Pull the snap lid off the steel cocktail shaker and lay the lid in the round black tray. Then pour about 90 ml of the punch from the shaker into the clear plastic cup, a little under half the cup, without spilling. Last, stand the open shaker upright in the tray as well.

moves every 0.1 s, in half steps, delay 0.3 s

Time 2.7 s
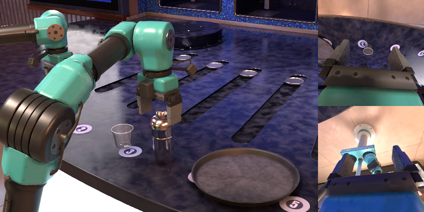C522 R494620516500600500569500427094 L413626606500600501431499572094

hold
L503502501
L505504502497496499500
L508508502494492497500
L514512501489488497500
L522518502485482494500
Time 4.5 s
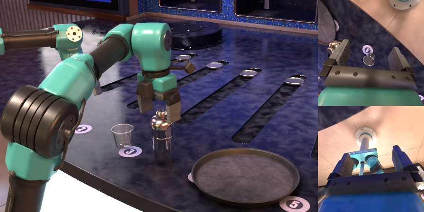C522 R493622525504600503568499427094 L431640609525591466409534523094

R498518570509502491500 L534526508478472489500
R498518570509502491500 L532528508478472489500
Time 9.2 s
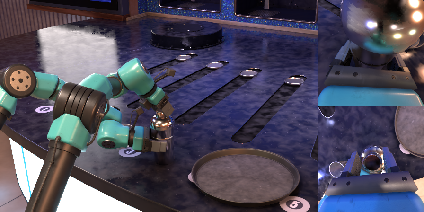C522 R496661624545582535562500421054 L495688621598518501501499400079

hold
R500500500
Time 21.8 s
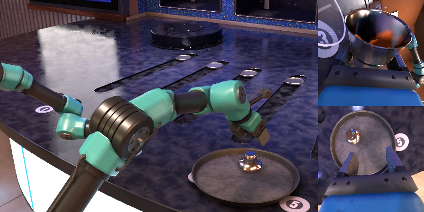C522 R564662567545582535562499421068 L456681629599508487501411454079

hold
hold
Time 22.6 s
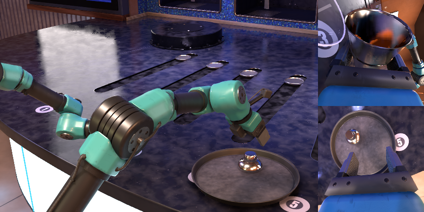C522 R564662567545582535562499421068 L456681629599508487501411454079

L499492503484500500500
L499492503484500500500
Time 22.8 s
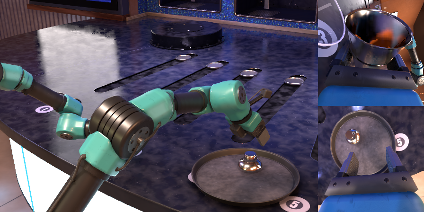C522 R564662567545582535562499421068 L456681629599507486501410457079

L501494502486500499500
L500494500488500500500
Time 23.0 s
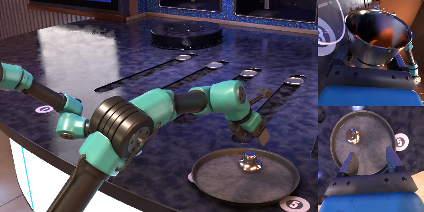C522 R564662567545582535562499421068 L456680629599507486501407463079

L500496500490500499500
L498496501493500499500
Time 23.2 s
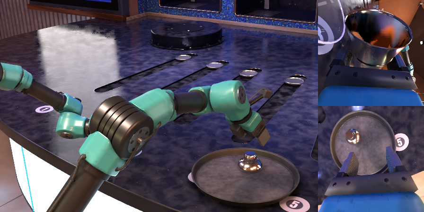C522 R564662567545582535562499421068 L456680630599506486501405468079

L499496503493500499500
L501494502493500499500
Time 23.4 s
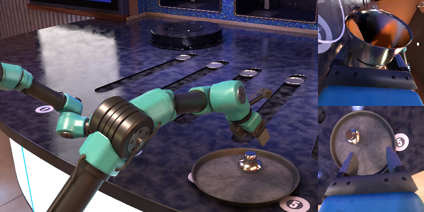C522 R564662567545582535562499421068 L456679630599505485500404472079

L501496502491500500500
L500496500493500499500
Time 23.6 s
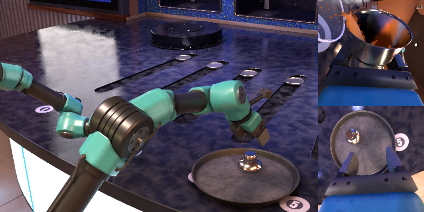C522 R564662567545582535562499421068 L456679630599504485500403474079

L501494502493500499500
L501494502493500499500
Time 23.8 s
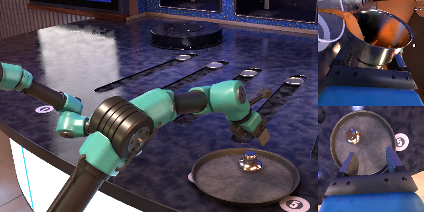C522 R564662567545582535562499421068 L456678630599504485500403477079

L499494503493500499500
L499494503493500499500
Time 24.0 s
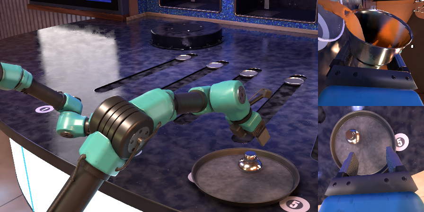C522 R564662567545582535562499421068 L456678630599503485500402480079

L499494503493500499500
hold
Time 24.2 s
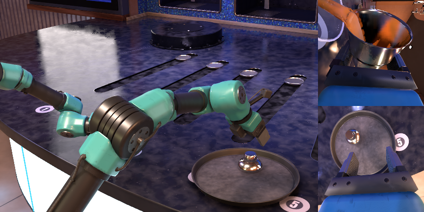C522 R564662567545582535562499421068 L456678630599503485500402482079

hold
hold
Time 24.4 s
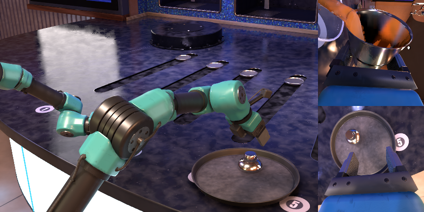C522 R564662567545582535562499421068 L456677631599502485500401485079

hold
hold
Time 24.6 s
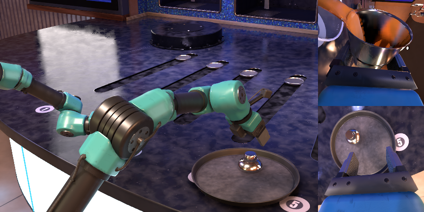C522 R564662567545582535562499421068 L456677631599502485500401486079

hold
hold
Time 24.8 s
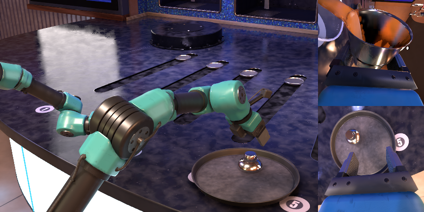C522 R564662567545582535562499421068 L456677631599502485500401486079

hold
hold
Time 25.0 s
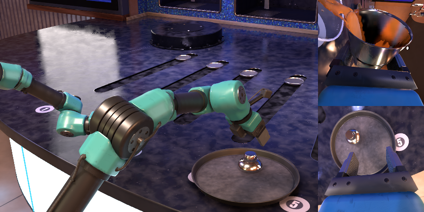C522 R564662567545582535562499421068 L456677631599502485500401486079

hold
L500498500497500499500
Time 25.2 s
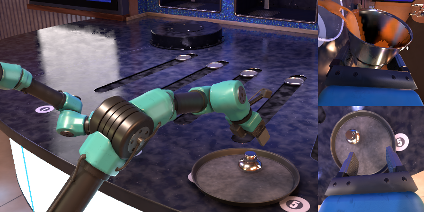C522 R564662567545582535562499421068 L456677631599502485500401486079

L501498502496500500500
hold
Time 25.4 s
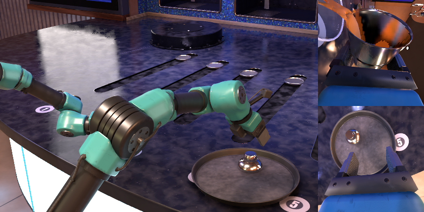C522 R564662567545582535562499421068 L456677631599502485500401486079

hold
L499500498502500499500
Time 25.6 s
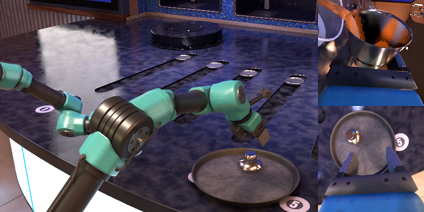C522 R564662567545582535562499421068 L456677631599502485500401487079

L499502498506500499500
L501506497513500499500
